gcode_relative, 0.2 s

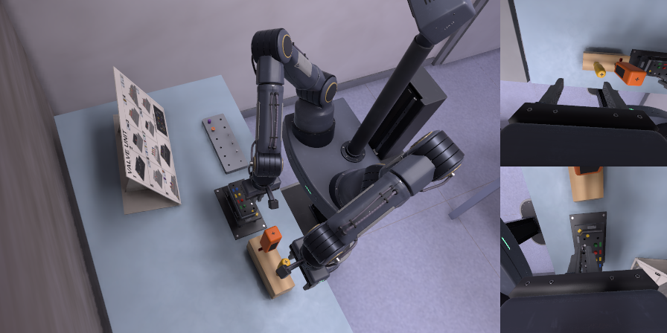R 387 52 164, 0 -1 -100, 100 -1 0, 8. L 407 330 285, 0 -1 -100, 0 -100 1, 76. Base. Camera 773 490 1349, -30 -40 -86, -90 42 12

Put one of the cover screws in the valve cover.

T1 G91 G1 X0.6 Y7.5 Z-9.5 A0.0 B0.0 C0.0 S0.0
